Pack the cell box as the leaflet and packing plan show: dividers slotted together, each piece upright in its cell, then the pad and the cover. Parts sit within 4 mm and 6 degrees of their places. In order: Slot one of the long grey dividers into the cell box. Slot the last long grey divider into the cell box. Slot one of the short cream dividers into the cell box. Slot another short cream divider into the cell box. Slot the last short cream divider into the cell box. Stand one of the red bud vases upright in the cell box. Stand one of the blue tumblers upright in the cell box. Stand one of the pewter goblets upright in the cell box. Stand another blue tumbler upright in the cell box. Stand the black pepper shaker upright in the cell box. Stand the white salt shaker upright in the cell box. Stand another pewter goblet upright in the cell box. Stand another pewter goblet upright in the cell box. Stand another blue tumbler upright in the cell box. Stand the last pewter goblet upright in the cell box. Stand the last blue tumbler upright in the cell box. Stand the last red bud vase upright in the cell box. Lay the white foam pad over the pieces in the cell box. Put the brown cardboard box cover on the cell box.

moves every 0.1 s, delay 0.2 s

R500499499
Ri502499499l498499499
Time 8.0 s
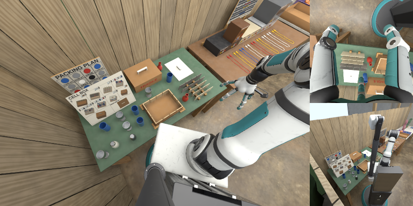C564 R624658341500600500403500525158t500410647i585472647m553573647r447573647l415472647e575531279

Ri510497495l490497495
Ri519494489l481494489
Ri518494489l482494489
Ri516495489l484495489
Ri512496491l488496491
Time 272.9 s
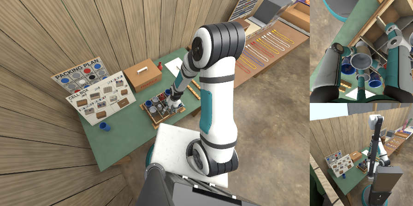C564 R535712344500600500466500594049t500467646i589471645m519526646r481526647l405470643e541552316

R500505499
R501505499
R501504499
R501502499
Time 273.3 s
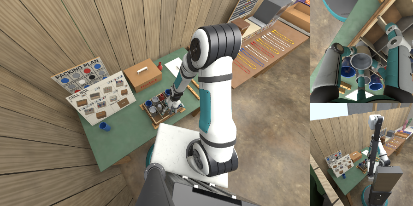C564 R535715344501600500466500594049t500468646i589471645m519526646r481526647l405470643e541554318

R501501499
hold
R501500498
R501500498
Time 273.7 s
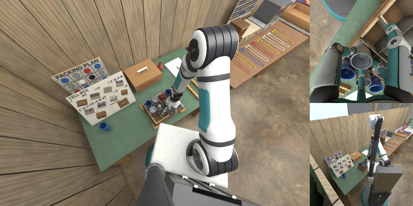C564 R536717344500600500466500594049t500468646i589471645m519526646r481526647l405470643e541555319

hold
hold
R500499499
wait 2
R501499499
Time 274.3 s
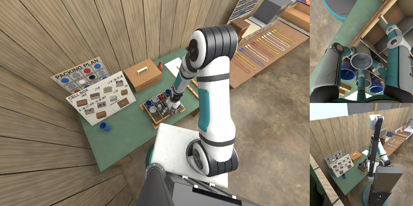C564 R536717344500600500466500594049t500468646i589471645m519526646r481526647l405470643e540556319

hold
Rt500512495m494493497r507490495l496498497
Rt500505498m497497499r503496498l498499499
Rt500499500m500501500r500500501l499500500
Rr500501500
Rm501501500r500501500
Rt500499500r500501500
Rt500498500i504499498m501502500r498502500l496498497
Rt500495500m502503500r497504500
Rt500496500
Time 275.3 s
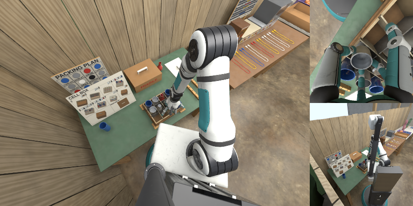C564 R536717344500600500466500594053t500465647i589471645m520528646r480528647l406470644e540556319

Rt500498500i510497494m502502500l494498496
Ri513496492l490497493
Ri513496491m501501500l484495488
Ri511496492l487496490
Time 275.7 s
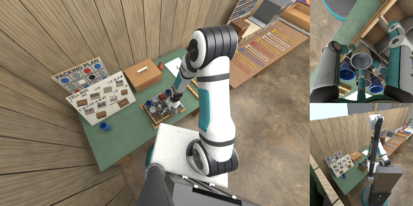C564 R536717344500600500466500594061t500461647i597469641m522531646r478531647l404469643e540556319

Ri508497493l492497493
Ri506498495l496499496
Rl496499496
R501494499i504499496
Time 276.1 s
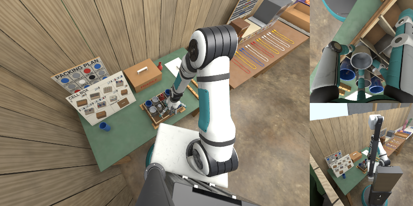C564 R536717344500600500466500594062t500461647i610464631m523531646r477532647l392465633e540556319

R500487499t500499500i503499497l497499497
R498478498t500496500m502503500r497503499
R494472497
R481474495m502503500
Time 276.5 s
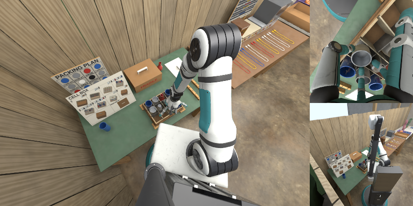C564 R535714343500600500466500594062t500461647i611464631m523531646r477532647l388464630e541554317

R465482493
R454491491
R451496489
R452498488
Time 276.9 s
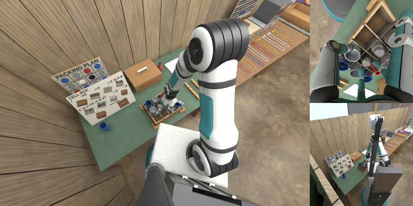C564 R524704342501600500466500594069t500457647i611464631m525534647r475535646l387464629e537546309

R453499487500501501500
R453499487
R451498487
R451498487
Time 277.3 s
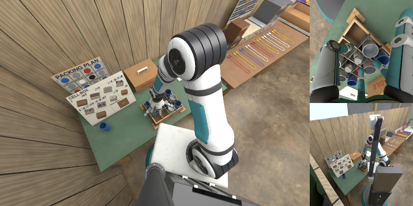C564 R503704337501600500467500594070t500457647i611464631m525535647r475535646l387464629e525547304

R452499486
R452500485
R452500485
R452500485
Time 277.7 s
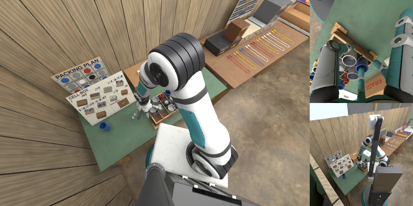C564 R482704332501600500467500594070t500457647i611464631m525535647r475535646l387464629e514549299

R453501484
R453500484
R453498484
R452497483
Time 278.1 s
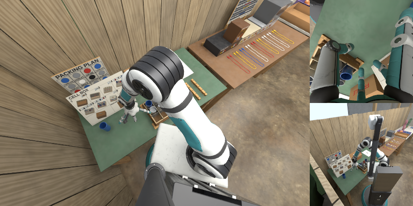C564 R461704325501600500467500594070t500457647i611464631m525535647r475535646l387464629e504553294

R452497482
R452498484
R453498486
R453498486
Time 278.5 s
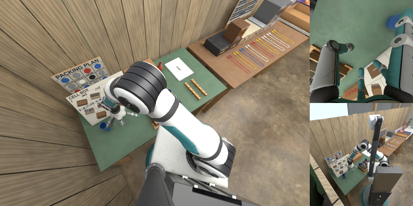C564 R440703318501600500467500594070t500457647i611464631m525535647r475535646l387464629e495558288

R453498485
R454499485
R455500485
R464507488
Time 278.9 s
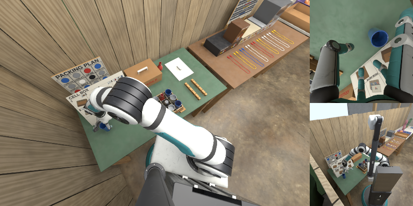C564 R419703312501600500467500594070t500457647i611464631m525535647r475535646l387464629e486566284

R476515493
R489518497
R498514499
R501508500
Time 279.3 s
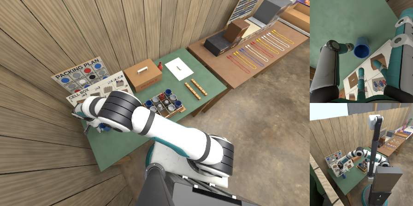C564 R405708308501600500467500594070t500457647i611464631m525535647r475535646l387464629e479577281

R502503500
hold
hold
hold
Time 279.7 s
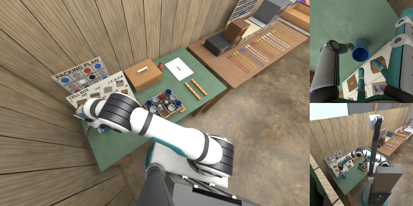C564 R405711308500600500467500594070t500457647i611464631m525535647r475535646l387464629e477581282

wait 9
R502507500
R502515500
R502516499
R501512499
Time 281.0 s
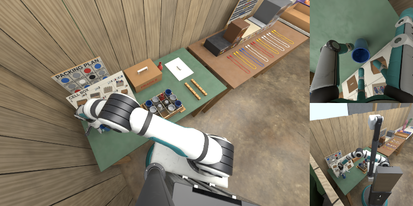C564 R405713308500600500467500594070t500457647i611464631m525535647r475535646l387464629e477582282

R501506499
hold
hold
R501499500t500502500m499499500r501499500
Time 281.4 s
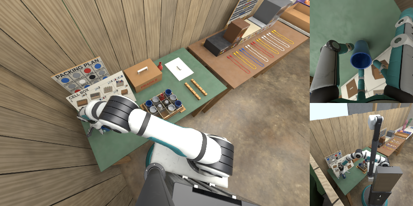C564 R405718308500600500467500594070t500457647i611464631m525535647r475535646l387464629e476585282

Rt500505500m497496500r503497500
hold
Rt500505500m497496500r502497500
Rt500505500m497496500r502497500
Rt500505500m497496500r502497500
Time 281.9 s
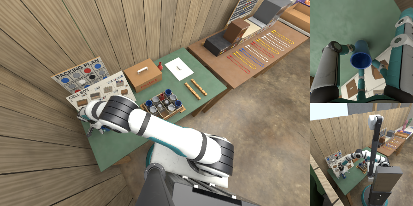C564 R405718308500600500467500594062t500462647i611464631m523531647r477532646l387464629e476585282

Rt500505500m497496500r502497500
Rt500499500m497496500r502497500
Rt500499500m500499500r502497501
Rr502497501
Rm501501500r503496501
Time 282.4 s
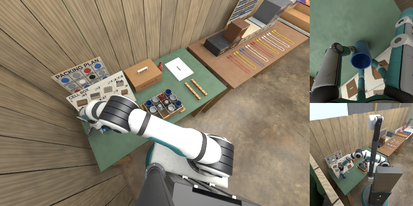C564 R405718308500600500467500594053t500466647i611464631m520528647r479529646l387464629e476585282

Rr503495500
Rt500503499i501500499m498498499r502498499
Rt500509497i499500500m495494498r504495497l502500502
Rt500514495i496501503m493490496r506491495l504501504
Rt500514495i494502505m493490496r506490495l506502505
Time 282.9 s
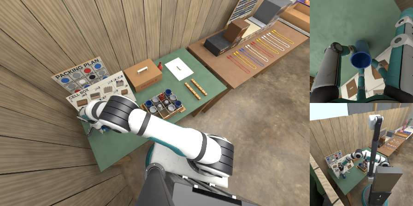C564 R405718308500600500467500594052t500465647i611464631m520528647r482526648l387464629e476585282

Ri495502504r507489495l506502505
Ri497501503l506502505
Ri498501501r506489495l506502505
Rm494490496l506502504
